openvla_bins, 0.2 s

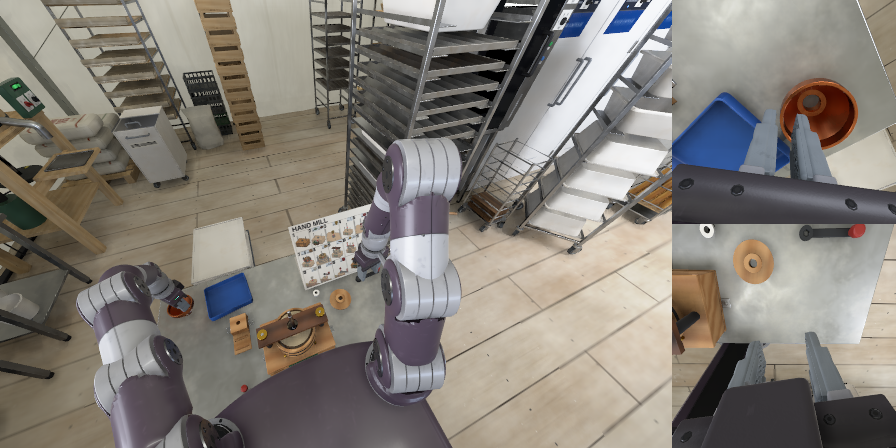R 105 158 737, 0 68 73, 83 -40 38, 43. L -577 307 842, 0 68 73, -92 -29 26, 18. Base. Camera 926, 0 -68 -73

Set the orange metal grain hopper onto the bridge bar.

128 128 128 128 128 128 117 129 133 135 128 128 128 49 128 128 128
